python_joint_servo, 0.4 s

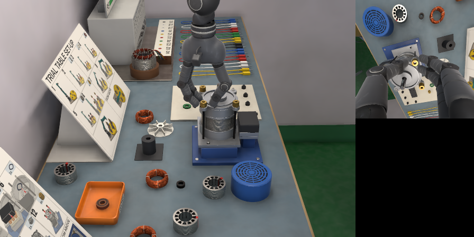R joints 118 33 -112 114 -76 19 166, 691 -134 186, -1 0 -100, 100 4 -1, 23, tips 0 -27 178, 15 18 178, -15 18 178. Torso joints 662. Base. Camera 383 782 727, 33 -78 -53, -93 -37 -3
arm.servo_j([2.057, 0.580, -1.952, 1.990, -1.318, 0.329, 2.903])
arm.gripper.move(0.023)
arm.move_thumb(0.000, -0.027, 0.178)
arm.move_index(0.015, 0.018, 0.178)
arm.move_middle(-0.015, 0.018, 0.178)
torso.move(0.662)
base.move(0.000, 0.000, 0.000)

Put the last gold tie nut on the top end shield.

arm.servo_j([2.084, 0.585, -1.937, 1.981, -1.341, 0.362, 2.864])
arm.gripper.move(0.016)
arm.move_thumb(0.000, -0.020, 0.177)
arm.move_index(0.015, 0.019, 0.179)
